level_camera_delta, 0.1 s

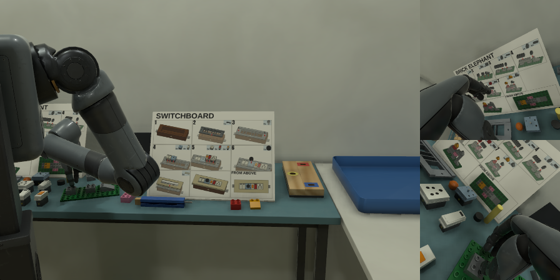R -486 478 1228, 1 100 -1, -22 1 97, 17, tips 17 30 123, 25 64 125, 6 64 125, -13 40 67. L -654 242 1280, 0 100 0, 38 0 -92, 96, tips 17 13 122, 29 -106 123, 6 -107 125, -18 -107 121. Base. Camera 1286, -1 27 96, 100 3 0

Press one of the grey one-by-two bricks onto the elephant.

R509483506500508502505t500496500i500503500m500503500r500500500 L500500500 B500500500
